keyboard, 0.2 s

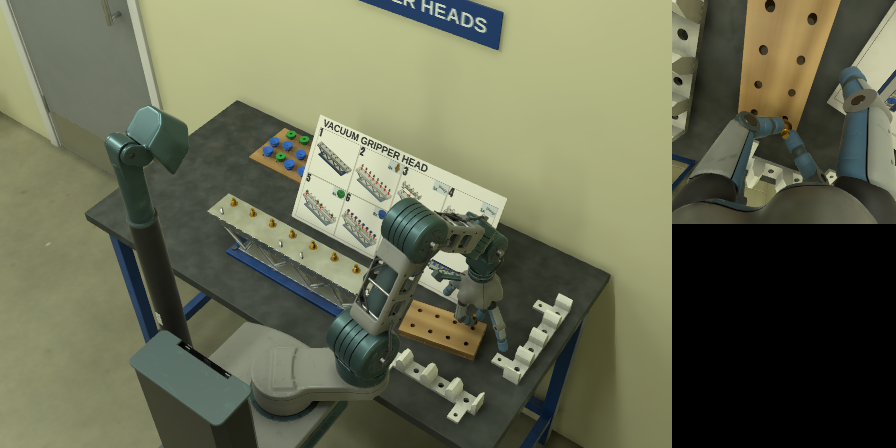R 282 1516 1166, 0 100 0, 83 0 56, 6, tips 0 -12 157, 99 0 155, 0 13 157, -100 0 155. Base. Camera 1579, -2 71 70, 100 3 0

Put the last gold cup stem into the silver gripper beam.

> r23 s1 x6 thumb 0 -6 4 index -1 0 1 middle 0 10 7 ring 1 0 1
